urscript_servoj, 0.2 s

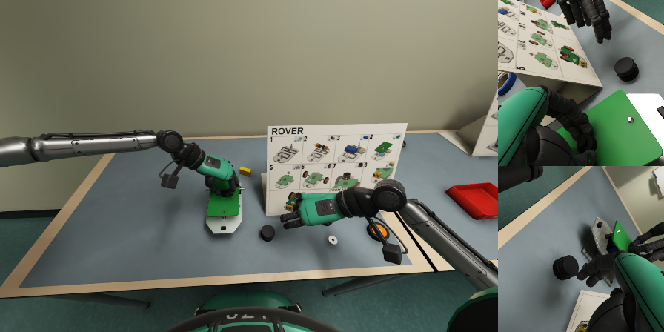R joints -12 49 -2 135 75 -70 -66, 319 -162 882, 27 6 -96, -6 100 5, 80, tips 15 -1 124, 24 94 125, 6 94 126, -10 40 66, -21 39 60. L joints 96 50 -110 108 112 -41 -44, 414 66 904, -1 -1 -100, -4 100 -1, 17, tips 15 -30 124, 24 -61 125, 6 -63 125, -10 -43 56, -22 -42 51. Torso joints 286. Base. Head -2 42. Camera 118 -2 1340, 68 -2 -73, -3 -100 0
servoj([-0.2102, 0.8610, -0.0264, 2.3533, 1.3137, -1.2271, -1.1533]) # right
rq_move(43) # right
set_thumb([0.015, -0.001, 0.124]) # right
set_index([0.024, 0.094, 0.125]) # right
set_middle([0.006, 0.094, 0.126]) # right
set_ring([-0.010, 0.040, 0.066]) # right
set_little([-0.021, 0.039, 0.060]) # right
servoj([1.6818, 0.8691, -1.9217, 1.8931, 1.9589, -0.7186, -0.7689]) # left
rq_move(210) # left
set_thumb([0.015, -0.030, 0.124]) # left
set_index([0.024, -0.061, 0.125]) # left
set_middle([0.006, -0.063, 0.125]) # left
set_ring([-0.010, -0.043, 0.056]) # left
set_little([-0.022, -0.042, 0.051]) # left
set_torso([0.286])
set_base([0.000, 0.000, 0.0000])
set_head([-0.0302, 0.7417])

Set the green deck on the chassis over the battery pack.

set_ring([-0.010, 0.040, 0.065]) # right
set_little([-0.022, 0.039, 0.059]) # right
servoj([1.6607, 0.8622, -1.9240, 1.8806, 1.9517, -0.7065, -0.7793]) # left
rq_move(249) # left
set_thumb([0.016, -0.040, 0.121]) # left
set_index([0.023, -0.057, 0.124]) # left
set_middle([0.006, -0.057, 0.123]) # left
set_little([-0.021, -0.041, 0.051]) # left
set_base([0.000, 0.000, 0.0003])
